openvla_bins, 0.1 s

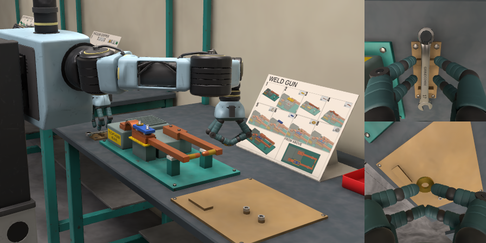R 134 74 1437, 1 99 11, 100 -1 4, 15, tips 19 -15 109, 19 15 109, -19 6 107, -19 -6 108. L -323 13 2026, -1 96 27, -54 -23 81, 27, tips 19 22 131, 19 -22 131, -19 -22 131, -19 22 131. Base. Camera 611, 1 -96 -27

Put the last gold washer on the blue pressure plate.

114 123 144 127 119 127 0 128 128 128 128 128 128 128 128 128 128 128 128 128 128 128 128 128 128 63 128 128 128 128 128 128 128 128 128 128 128 128 128 128 128
